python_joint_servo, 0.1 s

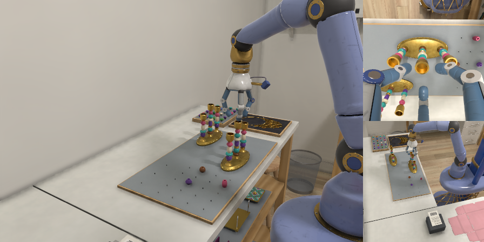R joints 19 17 -13 96 4 68 -93, 445 -219 1014, 0 0 -100, 50 87 0, 46, tips 0 -31 147, 27 15 147, -27 15 147. Torso joints 480. Base. Camera 92 715 1330, 50 -80 -33, -85 -53 0
arm.servo_j([0.327, 0.293, -0.235, 1.670, 0.075, 1.188, -1.630])
arm.gripper.move(0.046)
arm.move_thumb(0.000, -0.031, 0.147)
arm.move_index(0.027, 0.015, 0.147)
arm.move_middle(-0.027, 0.015, 0.147)
torso.move(0.480)
base.move(0.000, 0.000, 0.000)

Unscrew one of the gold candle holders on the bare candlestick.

arm.servo_j([0.332, 0.308, -0.235, 1.706, 0.080, 1.136, -1.631])
arm.move_thumb(0.000, -0.031, 0.146)
